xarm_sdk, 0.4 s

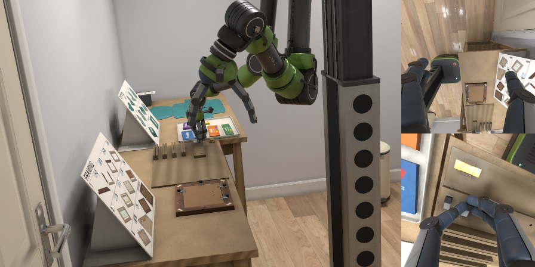R 390 -527 843, -3 0 -100, -44 90 1, 2, tips 0 -10 145, 12 6 145, -12 13 146. L 358 496 1192, 2 2 -100, 99 -14 2, 126, tips 0 75 145, 12 -74 147, -12 -74 147. Base. Camera 447 1669 1502, -3 -96 -28, -99 6 -11
right.set_servo_cartesian([390.4, -526.6, 842.5, 179.5, -1.6, -153.7])
right.set_gripper_position(16)
right.move_thumb(0.0, -10.1, 144.6)
right.move_index(11.5, 6.1, 145.1)
right.move_middle(-11.5, 12.7, 146.3)
left.set_servo_cartesian([358.2, 496.2, 1192.1, 179.0, -1.3, 82.0])
left.set_gripper_position(850)
left.move_thumb(0.0, 75.2, 145.4)
left.move_index(11.5, -74.1, 146.5)
left.move_middle(-11.5, -74.1, 146.5)
base.move(0.0, 0.0, 0.0)

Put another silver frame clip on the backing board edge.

right.set_servo_cartesian([390.4, -526.9, 854.4, 179.5, -1.6, -153.7])
right.set_gripper_position(0)
right.move_thumb(0.0, -7.7, 143.6)
right.move_index(11.5, 6.3, 145.0)
right.move_middle(-11.5, 7.5, 144.5)
left.set_servo_cartesian([358.1, 496.4, 1192.0, 179.0, -1.2, 82.0])
base.move(0.0, 0.1, 0.0)
